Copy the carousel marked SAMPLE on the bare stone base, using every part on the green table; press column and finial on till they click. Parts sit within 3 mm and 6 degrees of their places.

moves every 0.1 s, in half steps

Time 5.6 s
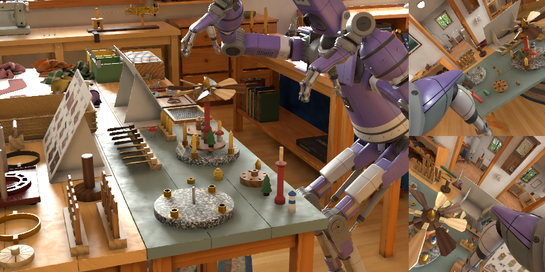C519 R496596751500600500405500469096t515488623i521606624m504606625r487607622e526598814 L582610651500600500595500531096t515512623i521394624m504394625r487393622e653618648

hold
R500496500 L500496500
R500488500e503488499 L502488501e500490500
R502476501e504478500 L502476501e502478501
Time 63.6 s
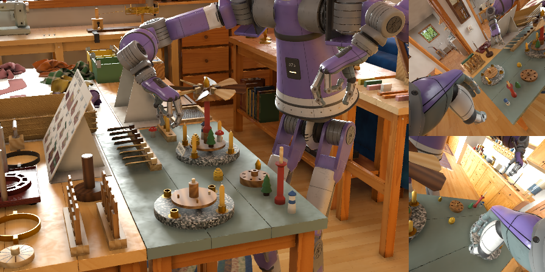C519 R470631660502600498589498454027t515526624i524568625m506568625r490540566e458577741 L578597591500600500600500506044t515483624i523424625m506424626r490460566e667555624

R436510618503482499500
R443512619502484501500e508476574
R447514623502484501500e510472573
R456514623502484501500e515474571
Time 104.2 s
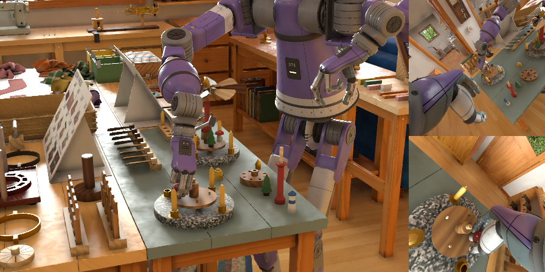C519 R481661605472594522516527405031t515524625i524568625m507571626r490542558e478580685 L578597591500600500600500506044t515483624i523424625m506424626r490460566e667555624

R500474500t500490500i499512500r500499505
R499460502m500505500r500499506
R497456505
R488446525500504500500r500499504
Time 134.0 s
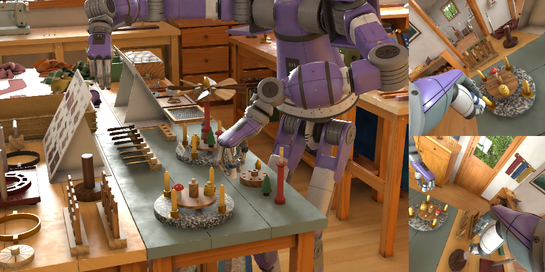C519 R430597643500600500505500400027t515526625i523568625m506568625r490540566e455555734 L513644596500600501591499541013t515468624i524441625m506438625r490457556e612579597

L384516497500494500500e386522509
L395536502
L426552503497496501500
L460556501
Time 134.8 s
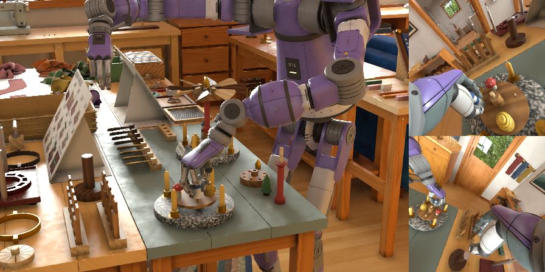C519 R430597643500600500505500400027t515526625i523568625m506568625r490540566e455555734 L493658596500600500590500544013t515468624i524441625m506438625r490457556e587588602

hold
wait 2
L500502500501500503500
L502502501500500504500
L503504499500500504500
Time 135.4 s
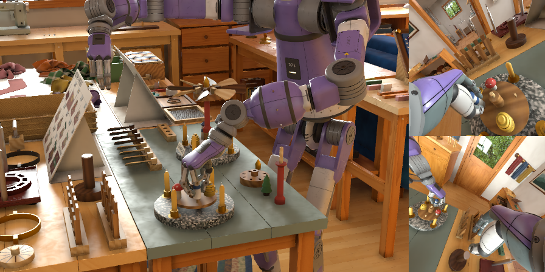C519 R430597643500600500505500400027t515526625i523568625m506568625r490540566e455555734 L493658596499600500590501544013t515468624i524441625m506438625r490457556e588589602

L502506501
L500506500
L499506502
L500506500
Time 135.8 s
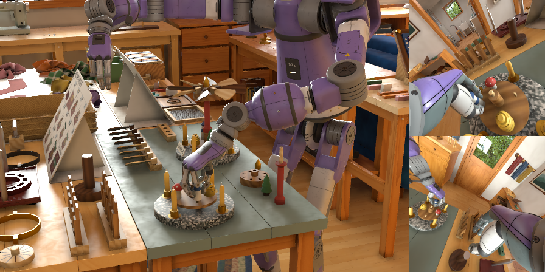C519 R430597643500600500505500400027t515526625i523568625m506568625r490540566e455555734 L493659596498600500590502544013t515468624i524441625m506438625r490457556e589590603

L500506500
L500506500
L500508500
L500510500
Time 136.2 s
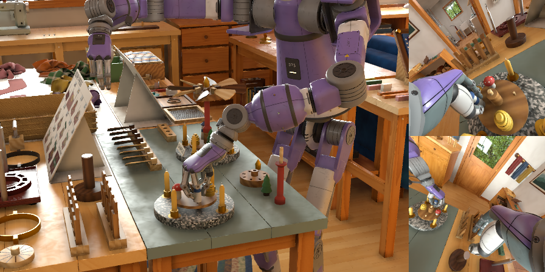C519 R430597643500600500505500400027t515526625i523568625m506568625r490540566e455555734 L493661596498600500590502544013t515468624i524441625m506438625r490457556e588591603

L500510500
L500508500
hold
hold
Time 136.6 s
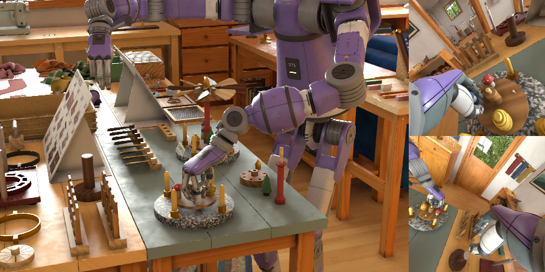C519 R430597643500600500505500400027t515526625i523568625m506568625r490540566e455555734 L493662596498600500590502544013t515468624i524441625m506438625r490457556e588591604

hold
Lt500495499i499502499m500503499
L500500500500502500500t501500500i500501500m500501500
Lt500501500i500499500m500499500
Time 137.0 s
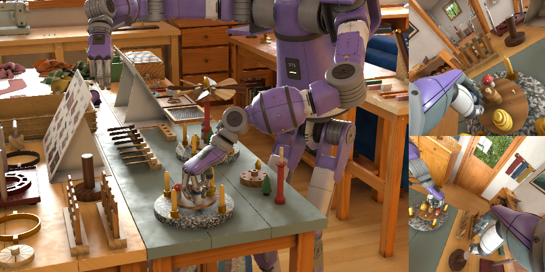C519 R430597643500600500505500400027t515526625i523568625m506568625r490540566e455555734 L493662596498600500590502543015t515469624i524440626m506438625r490457556e588591604

Lt500501500i500498500m500498500
Lt500502500i500497500m500497500
Lt500503500i500497500m500497500
Lt500501500i500496500m500499500r500501503
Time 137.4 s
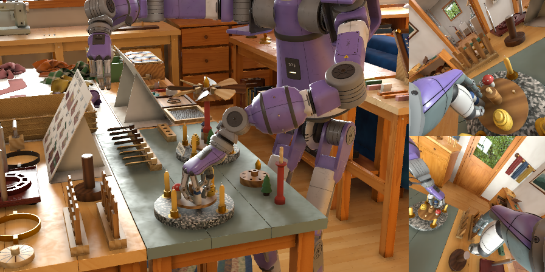C519 R430597643500600500505500400027t515526625i523568625m506568625r490540566e455555734 L493662596498600500590502543021t515472624i524437625m506435625r490457556e588591604

L500492500t500506500i500492500m500495500r500501505
L500480500t500511500i500488500m500489500r500501506
L500466500t500511500i500489500m500489500r500501506
L500460500r500501505e504476486
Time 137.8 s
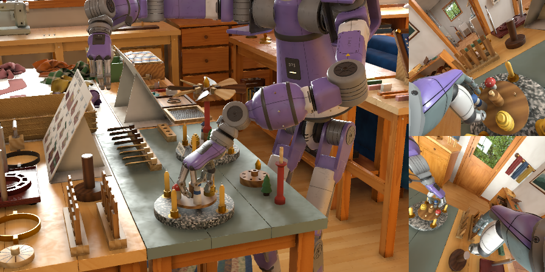C519 R430597643500600500505499400027t515526625i523568625m506568625r490540566e455555734 L493657596498600500590502543042t515482624i524425625m506424625r490459563e589590603

L500458500e504474486
L500460500r500500502e505478489
L500456500500502500500r500500501e507476490
L501450503500508500500
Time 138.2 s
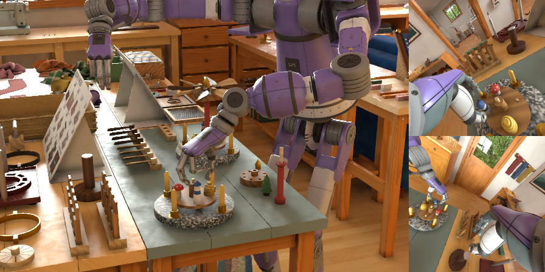C519 R430597643500600499505499400027t515526625i523568625m506568625r490540566e455555734 L493648596497600500591503542045t515483624i524423625m506423625r490460566e590585600

L508440517500524500500
L514426535501548498500
L524430553501566498500
L532444568501576498500
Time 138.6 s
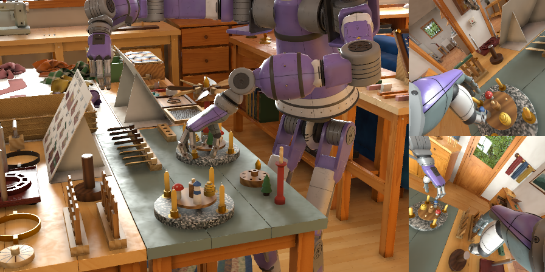C519 R430597643500600499505499400027t515526625i523568625m506568625r490540566e455555734 L497634604498600501600502507045t515483624i524423625m506423625r490460566e595576596

L538464575501580498500
L539472573501580498500
L543478569500582500500
L547484564500582500500
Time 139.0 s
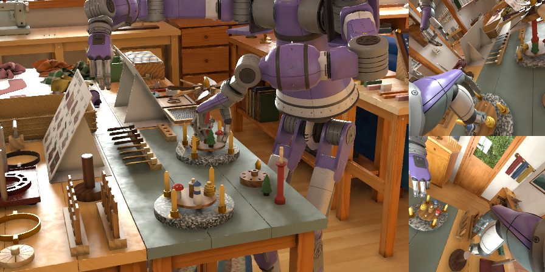C519 R430597643500600500505499400027t515526625i523568625m506568625r490540566e455555734 L506629619499600500587501451045t515483624i524423625m506423625r490460566e598572595

L554494558501582498500
L557500553501580498500e497504501
L563514545501582498500e495508502
L565526535501582498500e491514505
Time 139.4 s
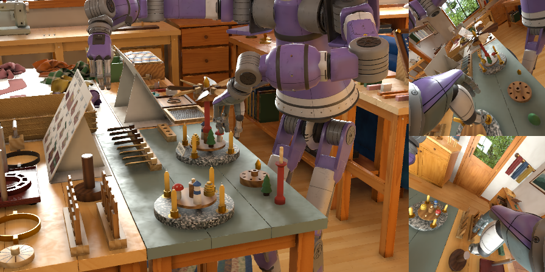C519 R430597643500600500505499400027t515526625i523568625m506568625r490540566e455555734 L518630629499600500547500412045t515483624i524423625m506423625r490460566e599573595

L568542525501580498500e489522506
L566552515501580498500e486522507
L567566507501580498500
L565572502501580498500
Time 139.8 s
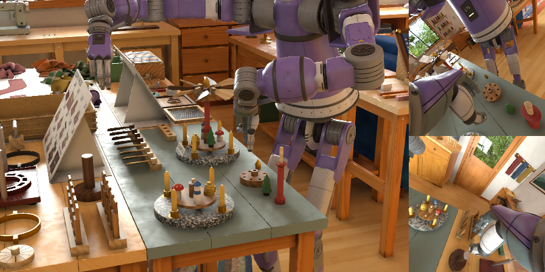C519 R430597643500600499505499400027t515526625i523568625m506568625r490540566e455555734 L532641632499600500491500400045t515483624i524423625m506423625r490460566e597578597

L556578502499570497500
L541572501498552499500
L526562501498532499500
L511546501500514500500
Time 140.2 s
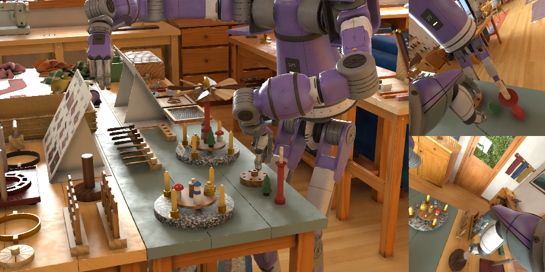C519 R430597643500600500505500400027t515526625i523568625m506568625r490540566e455555734 L539655632500600500459500409045t515483624i524423625m506423625r490460566e594584599

L503528499e491506505
hold
hold
hold
